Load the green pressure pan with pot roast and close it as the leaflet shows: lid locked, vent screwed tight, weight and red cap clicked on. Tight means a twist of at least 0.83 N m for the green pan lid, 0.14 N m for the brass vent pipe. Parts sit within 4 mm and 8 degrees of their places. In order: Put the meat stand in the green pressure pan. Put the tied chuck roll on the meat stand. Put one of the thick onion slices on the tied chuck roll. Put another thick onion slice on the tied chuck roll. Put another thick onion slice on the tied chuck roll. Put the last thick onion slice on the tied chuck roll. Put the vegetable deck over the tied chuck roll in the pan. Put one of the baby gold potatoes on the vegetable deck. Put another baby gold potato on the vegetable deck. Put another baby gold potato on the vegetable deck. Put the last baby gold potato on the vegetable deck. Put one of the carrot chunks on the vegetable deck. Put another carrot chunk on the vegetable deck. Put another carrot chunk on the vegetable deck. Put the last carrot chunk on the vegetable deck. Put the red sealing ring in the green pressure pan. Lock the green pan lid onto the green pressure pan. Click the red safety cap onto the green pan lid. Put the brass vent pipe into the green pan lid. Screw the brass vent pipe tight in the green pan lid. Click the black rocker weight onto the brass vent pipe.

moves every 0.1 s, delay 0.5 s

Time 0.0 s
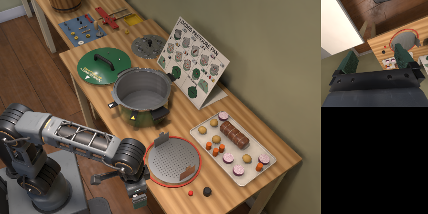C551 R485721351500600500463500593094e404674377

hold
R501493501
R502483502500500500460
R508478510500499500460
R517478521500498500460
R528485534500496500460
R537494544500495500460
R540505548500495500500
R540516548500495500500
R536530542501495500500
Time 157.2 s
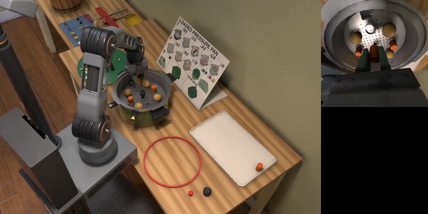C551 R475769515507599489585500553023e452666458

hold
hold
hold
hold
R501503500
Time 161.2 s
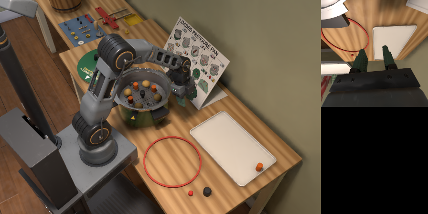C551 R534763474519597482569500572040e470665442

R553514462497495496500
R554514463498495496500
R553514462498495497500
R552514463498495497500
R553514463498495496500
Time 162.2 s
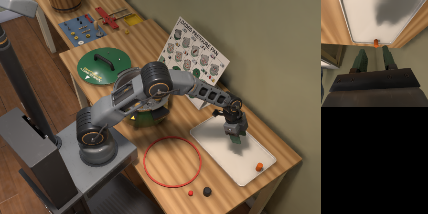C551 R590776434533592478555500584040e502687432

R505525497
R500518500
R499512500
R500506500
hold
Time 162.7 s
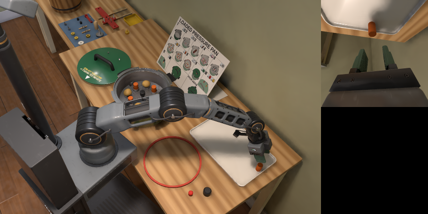C551 R612786419539590479548500588040e514709425

R500501501
hold
hold
hold
R498510501500499500500
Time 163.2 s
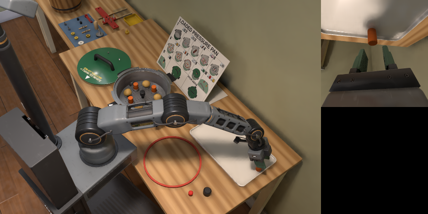C551 R613794418540589479548499588040e516715424

R496519502
R496522502
R498517501499500500478
R499511500
R501504500500500500500
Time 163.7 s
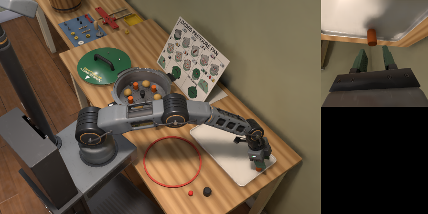C551 R613794418540589479548499588040e516715424

hold
hold
hold
R499490500
R500478500500500500493
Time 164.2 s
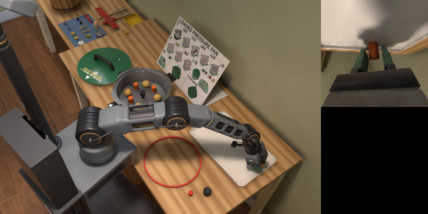C551 R612803419540589478547500588031e517719425

R500462500500500500504
R500450500
R500441500
R499439501
R493440504
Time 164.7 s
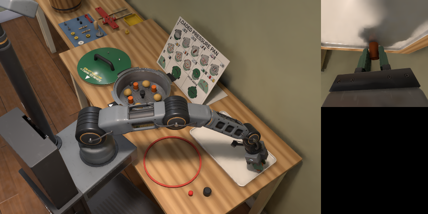C551 R612801419540589478547500588023e517718425

R485444510500499500500
R470458519500498500500
R457473527500498500500
R450488530500498501500
R447497532500498501500
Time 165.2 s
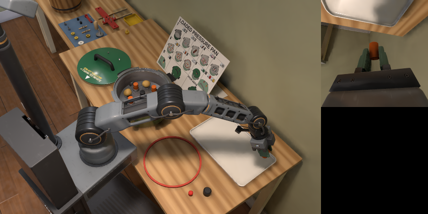C551 R612772419540589479547500588023e512703425

R446501533500497501500
R446501532500497501500
R446501532500498500500
R446501532500498500500
R446501532500497501500
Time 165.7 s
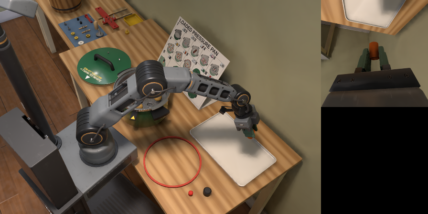C551 R592756431541589480544500590023e496679428

R447501531501497501500
R447501532501497501500
R446500533500497501500
R446501533500497501500
R446502532
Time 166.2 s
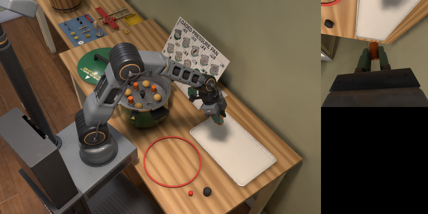C551 R563756448542589481540500592023e477666433

R446502532500498500500
R446502533500497500500
R447502533501497501500
R447503533501497501500
R449509531500497501500
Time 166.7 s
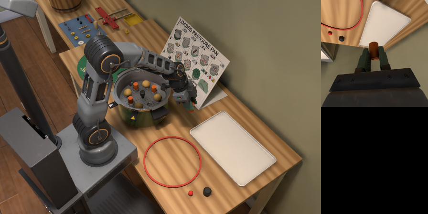C551 R534756465543589484535500594023e460659434

R452517530500497501500
R463531523
R476541515
R488539508
R496529503
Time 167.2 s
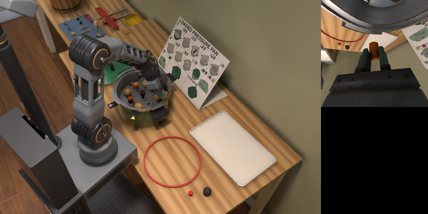C551 R505757482544589487530500595023e449657434

R499518500
R500510500500499500500
R500505500
hold
hold
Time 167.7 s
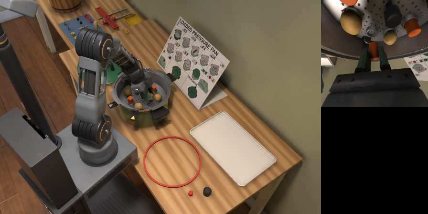C551 R491773490544589487528500596023e451661447

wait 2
R499502500
R497505500
R498508501
R499510501
R500509500
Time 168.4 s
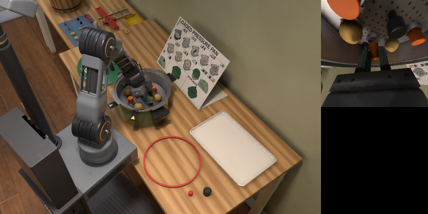C551 R491777490544589487527500596023e452663452

R500507499501500500514
R500504500501500500509
R500501500500500500500
hold
hold
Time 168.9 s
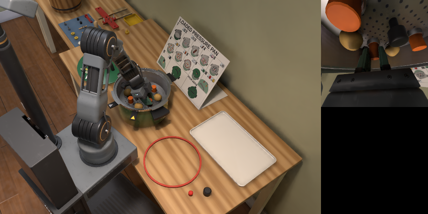C551 R490781491544589487527500596023e453664454

hold
hold
hold
hold
R500490500
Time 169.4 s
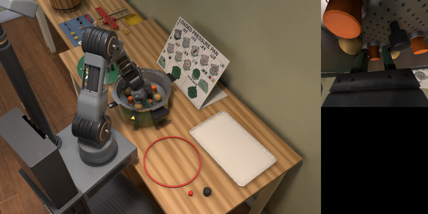C551 R490782490544589488527500596032e453665456

R501478499
R504464493500497501500
R510457485500494503503
R519462472501489505500
R526474461501484506500
R528487457500481507500
R527496457500481507503
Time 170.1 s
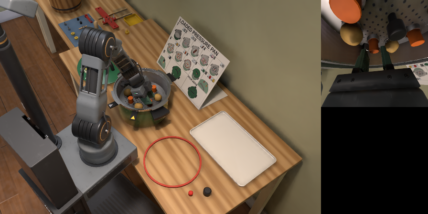C551 R491776490544589488527500596032e452663452

R527502458500482507495
R527506459499483506500
R527509459498482506500
R527513457497482507500
R528517455497482507500
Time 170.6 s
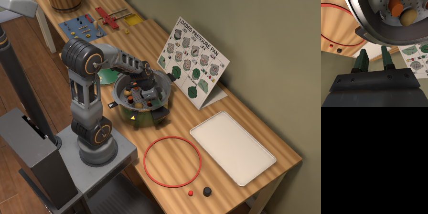C551 R502761472535594500501500600035e446656427

R530523453497481507500
R530528453496480507500
R529530454495480507500
R529531453495480506500
R529531452495481506500
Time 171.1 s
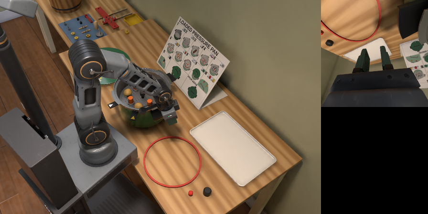C551 R517766450522597508469500595030e449656424

R529531453494481506500
R524533461495484504500
R517534470496488503500
R509531483497494502500
R504528494
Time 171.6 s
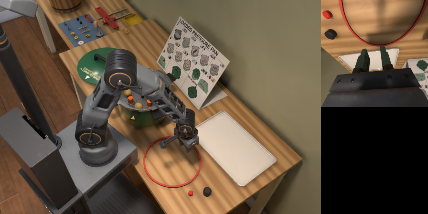C551 R532780425507600506437499577030e474663422

R501520500
R499512501
R500505501
hold
hold
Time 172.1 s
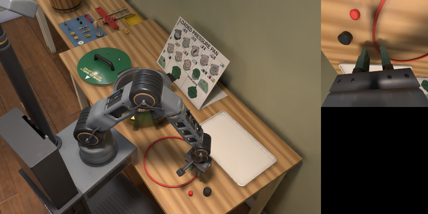C551 R542797409499600501422499562030e493676414

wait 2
R499509499
R498518499
R498521499
R499517500500499499470
R500510500
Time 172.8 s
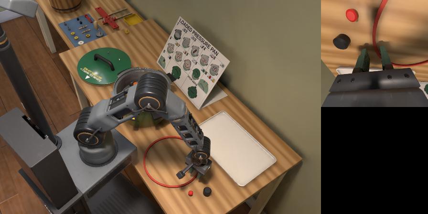C551 R542801409500600500422500562030e497680414

R500504500
hold
R500500500
hold
hold
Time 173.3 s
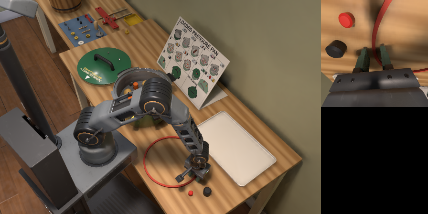C551 R541809409500600500421500562030e501685413

R500490500
R500477500
R500459500
R500446501
R500438501
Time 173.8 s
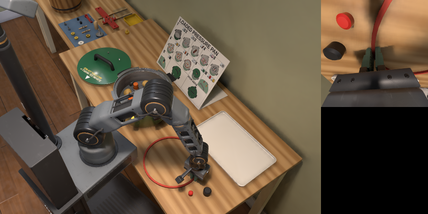C551 R541810409500600500421500562008e501685413

R498437503
R495438509
R492440516
R486447528499501500500
R481456539
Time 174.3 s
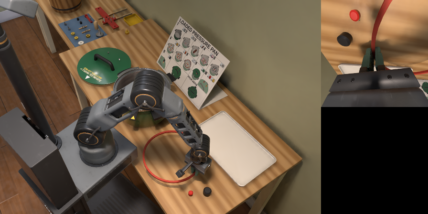C551 R542794409501600500421501562008e492675414

R477471549499500500500
R476484555
R475494558500500499500
R473500559500500499500
R472503559
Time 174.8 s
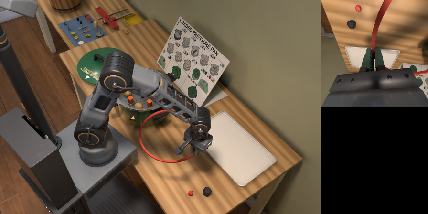C551 R538762416501600499422501562008e470661419

R473503559500499500500
R473505559500500499500
R473507559500500499500
R474508554
R477509548500500500500
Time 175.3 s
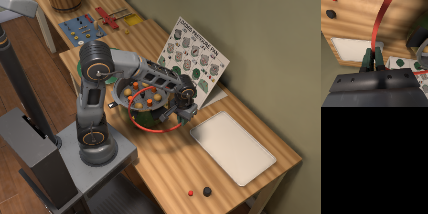C551 R525753444504600497422505562008e456657425

R484513534
R491517520
R497515508
R499509502
R500504501
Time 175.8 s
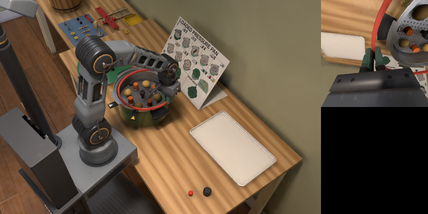C551 R511756474506600496422507562008e455657432

R500502501
hold
hold
hold
R500505500
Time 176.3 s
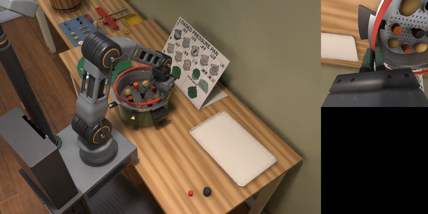C551 R506763484506600496422507562008e458660439

R499509500
R499511500501499501500
R499510500
R500508501502500502500
R499507501502500502500
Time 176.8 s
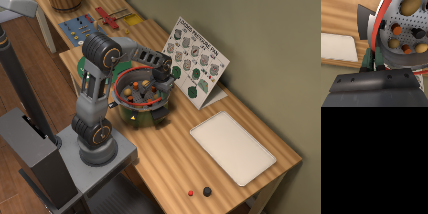C551 R506763485506600496422507562008e458660439

R499506501502500502500
R499506501502500502515
R500503500501500501508
hold
R500500500
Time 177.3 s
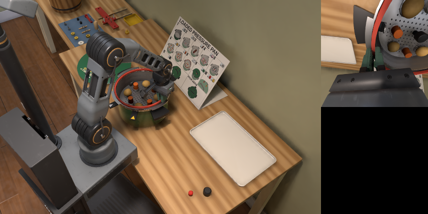C551 R505769485504600498421504562008e460661441

hold
hold
hold
hold
R499489501
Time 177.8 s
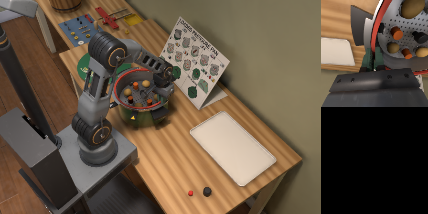C551 R505771485502600499421502562011e462662442

R496479504500502501526
R487476514499507501500
R477480526499512501500
R467489538498517502500
R461497546498521503500
R458501550499523503500
R457501549499523503500
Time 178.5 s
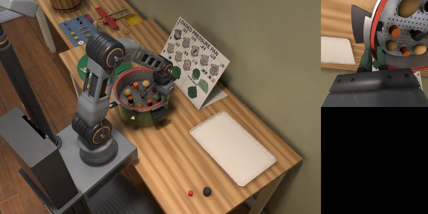C551 R504766486501600499422501562016e460660440

R456500549499524503500
R457501549500524503500
R456504549500523504500
R455508549500523504500
R456511550501523504500
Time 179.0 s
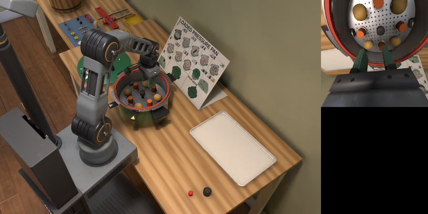C551 R487761506497600496446502584042e455662447

R456514550501523504500
R458515549501522503500
R458516549501522503500
R458515549502523503500
R458515550503523503500
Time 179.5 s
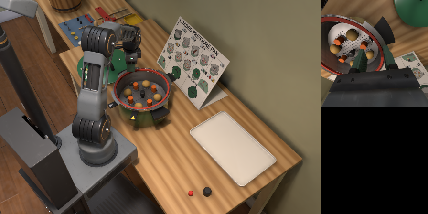C551 R463762532491600497486502599042e451669463

R459516550503523503500
R462517547502522503500
R468520539502518503500
R475524529502513502500
R487526516502507501500
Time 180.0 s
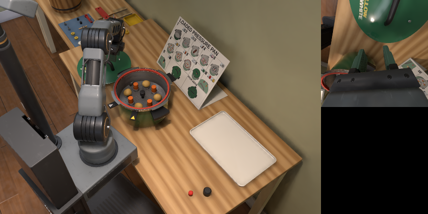C551 R440770558485599503528501596042e443683480

R496526506
R501520502
R501513501
hold
hold
